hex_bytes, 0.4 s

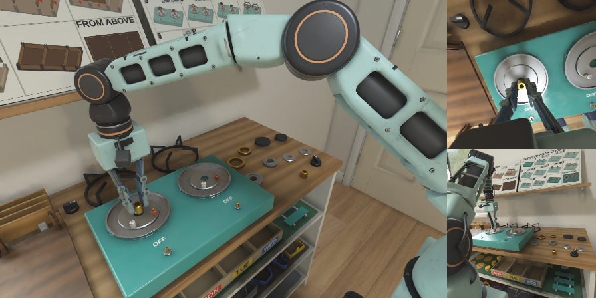R -212 409 431, 0 100 -1, 77 0 64, 20. Base. Camera 1291, -1 53 85, 100 2 0

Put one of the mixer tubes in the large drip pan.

80A7E888D7F7827800FFF800800800
